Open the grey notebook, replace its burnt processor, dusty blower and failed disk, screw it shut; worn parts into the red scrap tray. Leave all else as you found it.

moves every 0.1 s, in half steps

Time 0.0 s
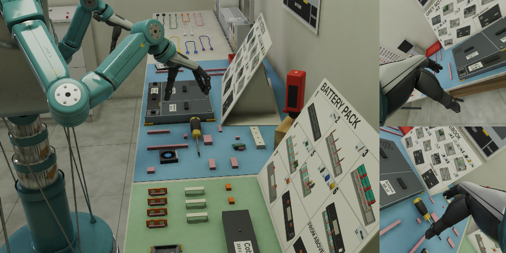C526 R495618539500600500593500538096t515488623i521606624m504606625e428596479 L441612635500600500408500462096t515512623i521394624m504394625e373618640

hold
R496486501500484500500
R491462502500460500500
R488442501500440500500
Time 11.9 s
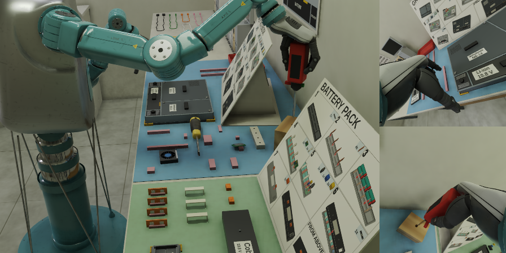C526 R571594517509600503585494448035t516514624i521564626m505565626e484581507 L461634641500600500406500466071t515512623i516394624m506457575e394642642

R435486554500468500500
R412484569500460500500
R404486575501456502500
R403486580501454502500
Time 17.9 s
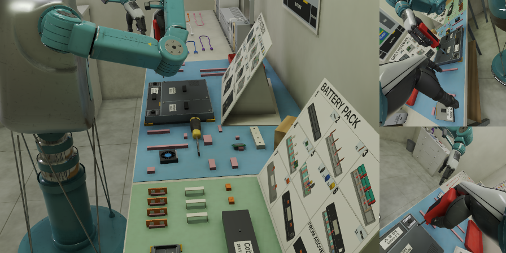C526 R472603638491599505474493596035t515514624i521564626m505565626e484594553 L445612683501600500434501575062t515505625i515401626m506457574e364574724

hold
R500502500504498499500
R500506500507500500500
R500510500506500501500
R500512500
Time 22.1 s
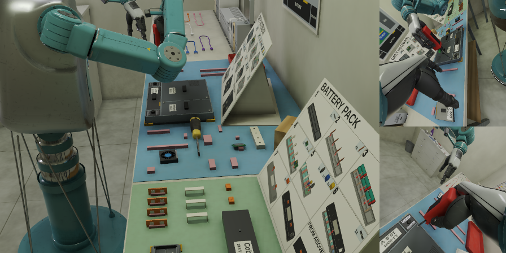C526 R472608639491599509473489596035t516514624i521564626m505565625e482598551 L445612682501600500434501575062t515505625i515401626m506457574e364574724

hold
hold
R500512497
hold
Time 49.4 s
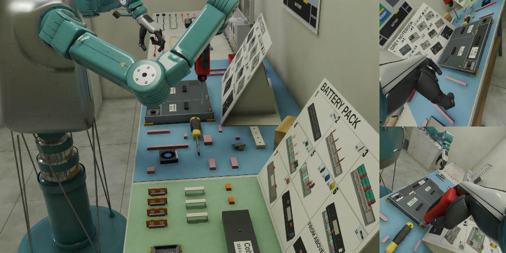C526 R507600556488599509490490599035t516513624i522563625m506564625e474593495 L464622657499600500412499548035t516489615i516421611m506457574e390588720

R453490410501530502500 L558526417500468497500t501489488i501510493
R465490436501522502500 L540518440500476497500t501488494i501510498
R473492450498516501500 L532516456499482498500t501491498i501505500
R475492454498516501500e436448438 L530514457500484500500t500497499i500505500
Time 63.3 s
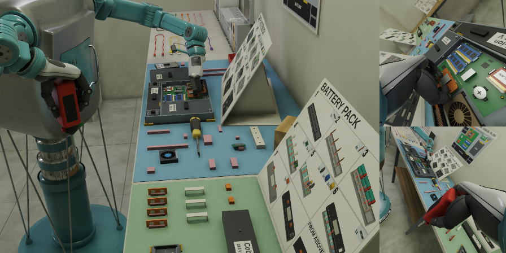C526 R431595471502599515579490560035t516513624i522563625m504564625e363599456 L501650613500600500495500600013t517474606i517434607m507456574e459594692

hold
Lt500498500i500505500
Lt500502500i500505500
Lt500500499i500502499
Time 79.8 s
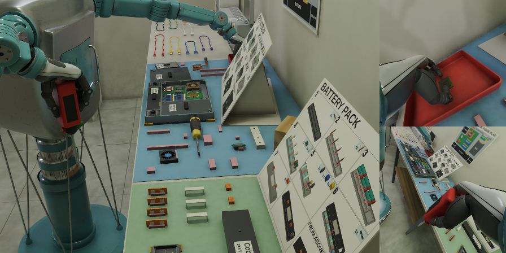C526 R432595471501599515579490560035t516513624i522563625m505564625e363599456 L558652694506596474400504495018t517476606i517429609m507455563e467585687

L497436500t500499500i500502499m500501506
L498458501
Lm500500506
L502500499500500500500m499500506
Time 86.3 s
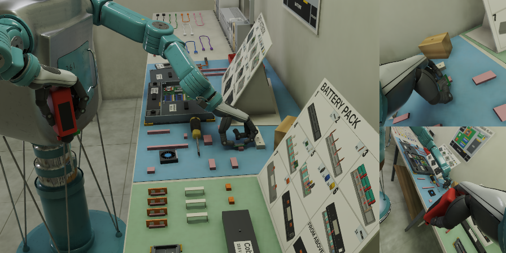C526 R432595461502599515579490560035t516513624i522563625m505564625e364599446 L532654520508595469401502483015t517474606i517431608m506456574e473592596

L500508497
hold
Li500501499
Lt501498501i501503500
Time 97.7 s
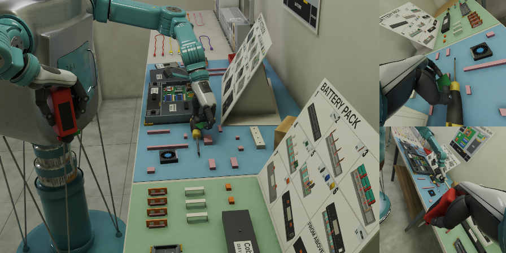C526 R432595461502599515579490560035t515513624i521563625m505564625e364599446 L504645537488599493451500587017t517476607i518431608m506455564e483587632

L445498524496532511500
L447498522497532512500
L450504523496532515500
L452508523497530520500
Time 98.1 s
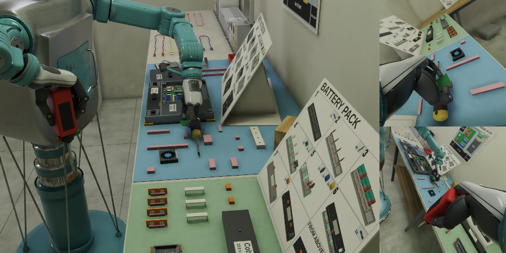C526 R432595461502599515579490560035t515513624i521563625m505564625e364599446 L494645541479598494470500595017t517476607i518431608m506455564e482589638

L460512520499524526500
L465516516500520530500
L470518513500518530500e493522488
Rt505544486i499472488 L473518510502516526500
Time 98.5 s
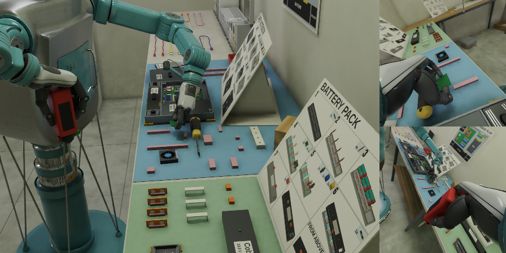C526 R432595461502599515579490560035t515513624i521563625m505564625e364599446 L484648546459591498489497599017t517476607i518431608m506455564e481594638

L483520508503510518500
L492522503502504509500
L498514501
L500506500
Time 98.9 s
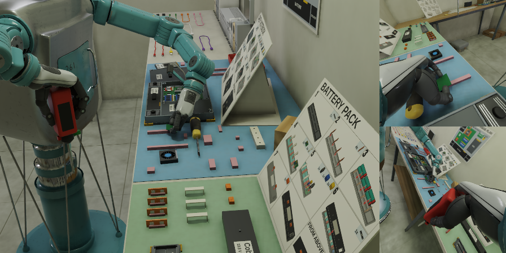C526 R432595461502599515579490560035t517513624i518564625m505563625e364599446 L481652547451587501494495600017t517476607i518431608m506455564e480597636

hold
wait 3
Rt502544486
hold
hold
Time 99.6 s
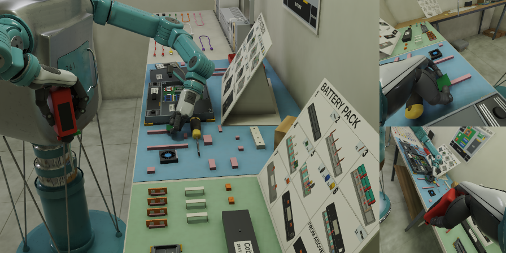C526 R432595461502599515579490560035t517513624i518564625m505563625e364599446 L481652547451587501494495600017t517476607i518431608m506455564e480597636

L501504502
L501508502
L500508500
Rt501544486 L500506500
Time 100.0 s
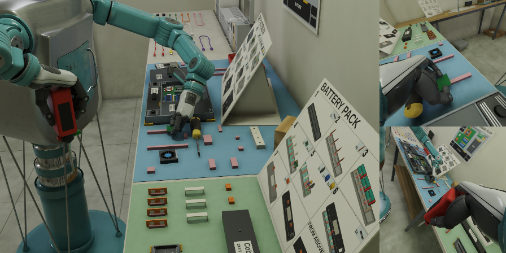C526 R432595461502599515579490560035t517513624i518564625m505563625e364599446 L482653547451587501494495600017t517476607i518431608m506455564e480598636

L500506500
L500506500
hold
L500504500t500499499i500502499
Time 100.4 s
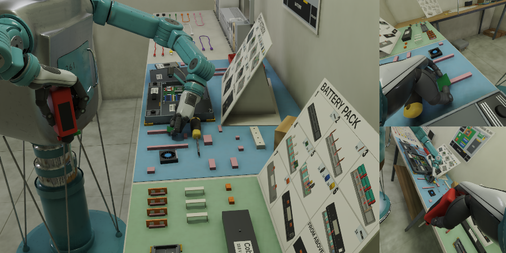C526 R432595461502599515579490560035t515513624i518564625m505564625e364599446 L482654547451587501494495600017t517476607i518432607m506455564e479598635

Li500501500
Lt500501500i500499500
hold
Lt500503500i500498500
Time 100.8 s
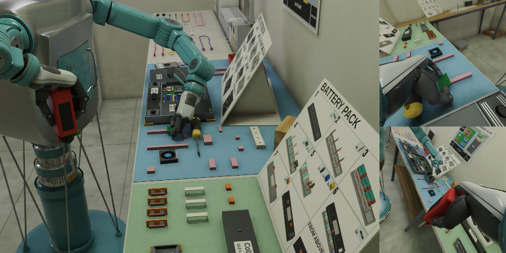C526 R432595461502599515579490560035t515513624i518564625m505564625e364599446 L482654547451587501494495600019t517477606i518431607m506455564e479598635

Lt499503500i499497500
Lt499505500i499493500m500500502
Lt499504500m500501505
Lm500501507
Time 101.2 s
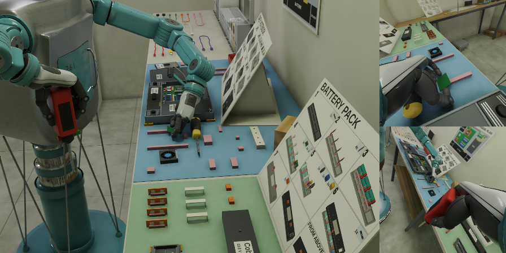C526 R432595461502599515579490560035t515513624i518564625m505564625e364599446 L482654547451587501494495600025t516481606i517425607m506455565e479598635

Lm500501507
Lm500500505
Lm500500503
hold
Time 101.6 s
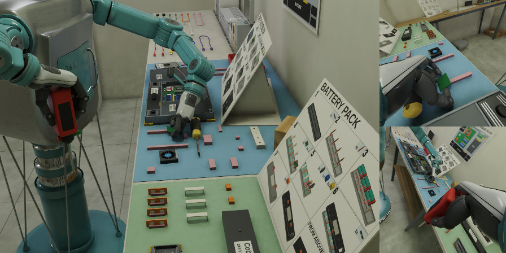C526 R432595461502599515579490560035t515513624i518564625m505564625e364599446 L482654547451587501494495600028t516483606i517423607m506456573e479598635

Lm500500501
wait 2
Rt501543486i501471487m500484493 L500498500500502490500
L500498500500502480500
L497496500500502470500
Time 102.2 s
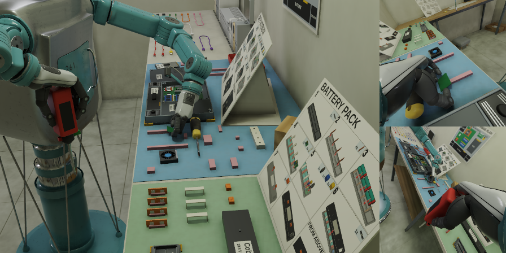C526 R432595461502599515579490560035t512513624i522563626m505564626e364599446 L482654547460592502494495600028t516483606i517423607m506456574e480597636

Ri498474488 L496498501502502463500
Rt505544486 L497498502503500458500
L497498502501500454500e510466513
Rt507543487 L496498501501502452500
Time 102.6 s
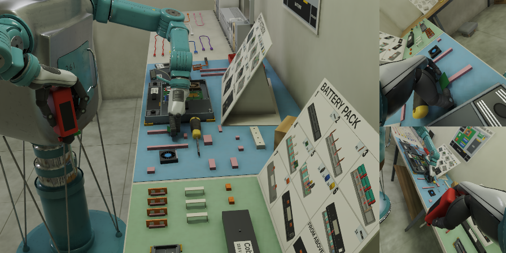C526 R432595461502599515579490560035t512513624i522563626m505565626e364599446 L483654547490599503493496600028t516483606i517423607m506456574e482591640

L496498501502504449500
L497498500502504449500
L497500500500502450500
L496500498500502450500
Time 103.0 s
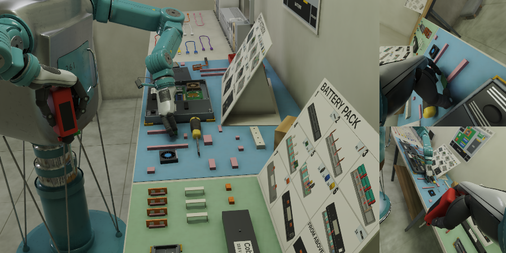C526 R432595461502599515579490560035t513513624i522563626m505564626e364599446 L483654547526596504494498600028t516483606i517423607m506456574e482591640

L496502498501502452500
Rt507544486 L497502500500502453500
L497502500501502454500
L497500500502502459500
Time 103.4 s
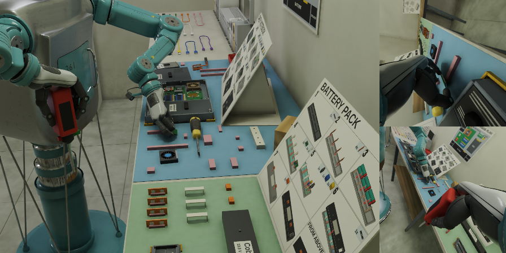C526 R432595461502599515579490560035t514513624i522563626m505564626e364599446 L484654547553584503495499600028t516483606i517423607m506456574e480597638

L497502500501502462500
L497502500499502468500e494518485
L496502501499500476500
hold
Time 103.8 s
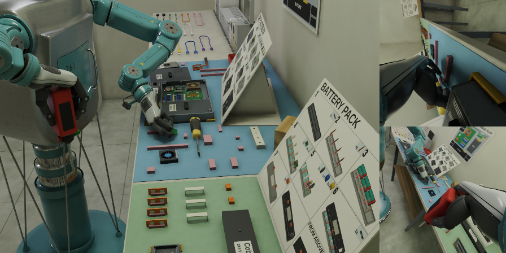C526 R432595461501599515579490560035t515513624i522563626m505564626e364599446 L484653547572569503496501600028t516483606i517423607m506456574e478602635

L498500501501500494500
hold
L500502500
hold
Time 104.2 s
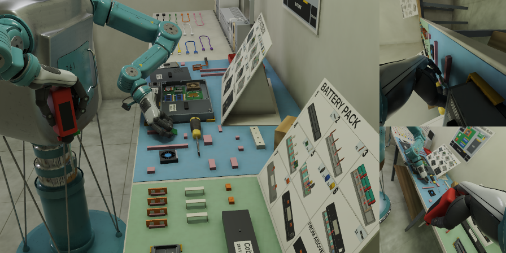C526 R432595461502599515579490560035t515513624i522563626m505564626e364599446 L484653547573568503496500600028t516483606i517423607m506456574e478602634

Rt507544486i498473488
hold
hold
Rt503544486i502472487
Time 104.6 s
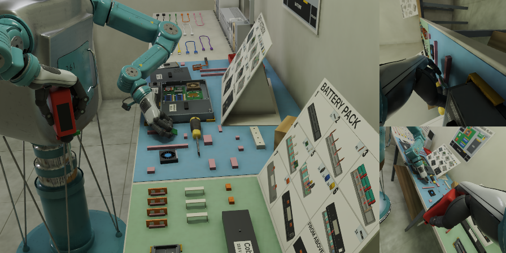C526 R432595461502599515579490560035t520513624i517563625m504562625e364599446 L484654547573568503496500600028t516483606i517423607m506456574e478602634

Lt501497500i500503500
L500502500t501495500i500505500
Rt500544486m500486493 Li500505500
Li500505500
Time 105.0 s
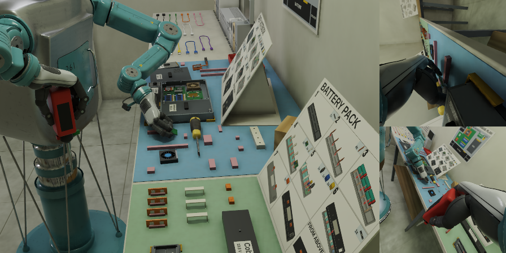C526 R432595461502599515579490560035t519513624i521563626m504562625e364599446 L484654547573568503496500600021t517478606i517428607m506456574e478602634

Lt500498500i500505500
Li500505500
Lt500502500i500501500
Rt500544486i499473488m501486493 Lt500499499i500502499m500500498
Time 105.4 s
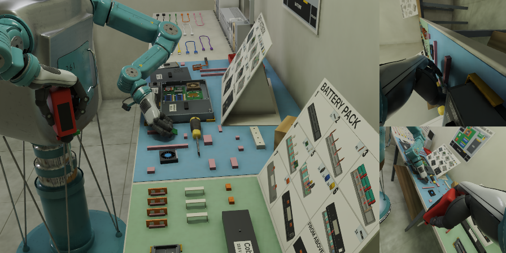C526 R432595461502599515579490560035t518513624i521563626m503563625e364599446 L484654547573568503496500600020t517479607i517431608m506456574e478602634

Lt500498499m500500497
Lt500496499i501505499m500500497
Lt501496499m500500497
Rt501544486i500472487 Lm500500497
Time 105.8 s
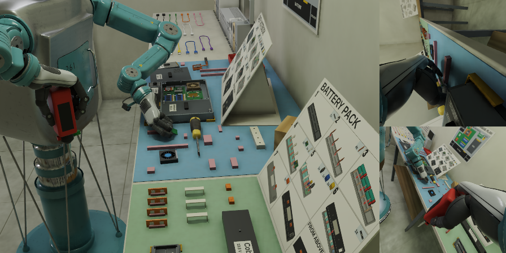C526 R432595461502599515579490560035t516513624i519563626m503563625e364599446 L484654547573568503496500600018t517477606i517431608m506456570e478602634

Lt500497500i500504499m500500497
Lt499499500i500503499m500500497
Ri497474488m501484492
Lt500498499i500503499
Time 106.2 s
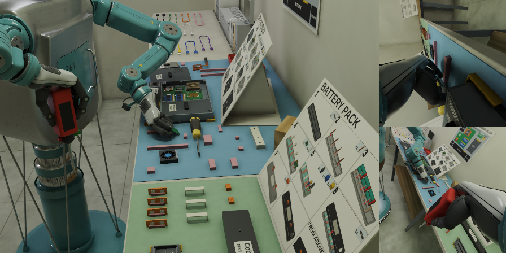C526 R432595461502599515579490560035t513513624i519563626m504564625e364599446 L484654547573568503496500600015t517476606i517434607m506456567e478602634

hold
Ri502471487m501484493 Lt501496500i501504500m500500508
Lt501496501i501504501
Lt500496501i500504501
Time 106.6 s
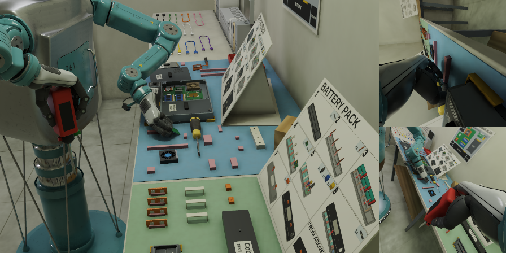C526 R432595461502599515579490560035t513513624i522563626m504564625e364599446 L484654547573568503496500600009t518471606i518439608m506457574e478602634

Ri498473488 Lt500496500i500504500
Lt500496500i500505500
Lt500503500i499493500
Rt505544486 Lt500504500
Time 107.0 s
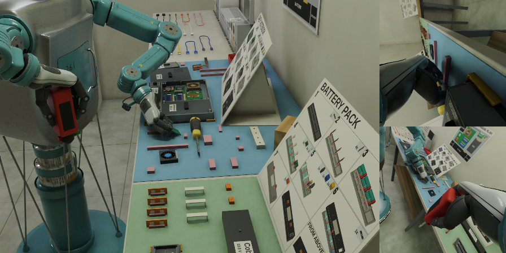C526 R432595461502599515579490560035t513513624i522563626m504564625e364599446 L484654547573568503496500600008t517471607i518438608m506456575e478602634

L497500500t500502499i499495500
L494500499t499505500i499494500
L493502500t500503500i500496500
Rt506544487 L493502500t499508501i499492500
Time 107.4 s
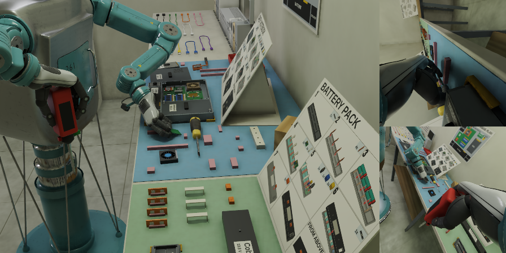C526 R432595461502599515579490560035t514513624i522563626m504564625e364599446 L483654547573568503496500600017t517475607i517431608m506456575e477603634

L494502499t500503500i500497500
L494500499t499506500i499493500
L497498500500498503500t499505500
L502496499501498514500
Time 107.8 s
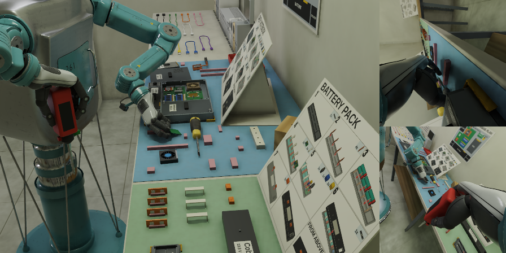C526 R432595461502599515579490560035t515513624i522563626m504564625e364599446 L482654547572570503495500600027t516482607i516424608m506456575e477603633

L504494499499496526500t500502500
L508490501497494540500
L510490503496494548500
L510486503494494555500e514460525
